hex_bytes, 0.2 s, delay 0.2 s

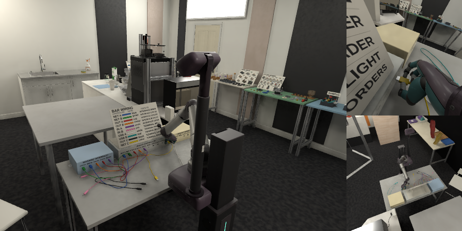R -5 863 1669, -22 92 32, 73 -5 68, 4, tips 19 34 107, 21 60 109, 6 46 61, -10 44 55, -22 42 50. Base. Camera 901, 1 34 94, 100 -4 0

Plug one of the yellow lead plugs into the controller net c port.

8017FA7FE800800800FFF7FD7EB8067F481D8098008008008008008007FD80180F800800800
